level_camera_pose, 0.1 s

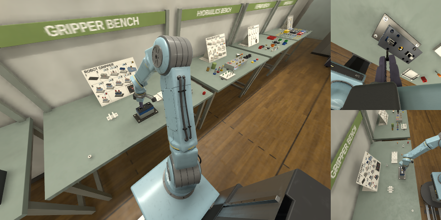R -164 525 536, -10 99 1, 8 0 100, 7. Base. Camera 665, 0 73 68, 100 0 0
R459631384490599501508500600007 B500500500

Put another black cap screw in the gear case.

R459632384490599501509500600000
